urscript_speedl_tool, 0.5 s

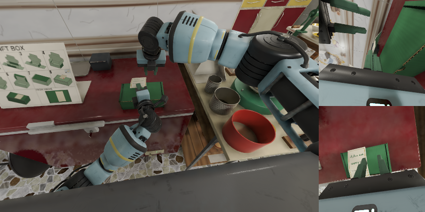R -42 352 479, -9 93 34, 99 6 10, 31. L -98 390 421, -32 4 95, 0 100 -5, 0. Base. Head -8 52. Camera 521, 0 79 61, 100 0 0

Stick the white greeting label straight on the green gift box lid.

speedl(in_tool([0.013, -0.052, 0.035, -0.11, -0.02, -0.02]), a=5) # right
rq_move(175) # right
speedl(in_tool([0.051, 0.028, -0.028, 0.00, 0.01, 0.00]), a=5) # left
rq_move(255) # left
set_base([0.000, 0.000, 0.000])
set_head([0.00, 0.00])
